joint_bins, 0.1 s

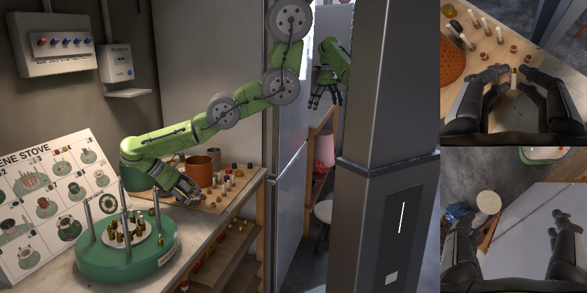R joints 14 -19 80 57 105 165 1, 465 -295 226, 0 0 -100, 0 100 0, 126, tips 18 -74 147, 18 74 147, -18 74 147, -18 -74 147. L joints 63 6 49 18 120 160 35, 252 432 41, -16 -69 -71, -97 23 0, 14, tips 18 16 146, 18 -14 145, -18 -13 145, -18 14 145. Torso joints 768. Base. Camera -660 726 542, 87 -37 -33, -41 -91 -4

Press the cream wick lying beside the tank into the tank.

128 128 128 128 128 128 128 255 128 128 128 128 128 128 128 128 128 128 128 128 128 128 128 128 128 128 128 40 128 128 128 128 128 128 128 128 128 128 128 128 128 128 128 128
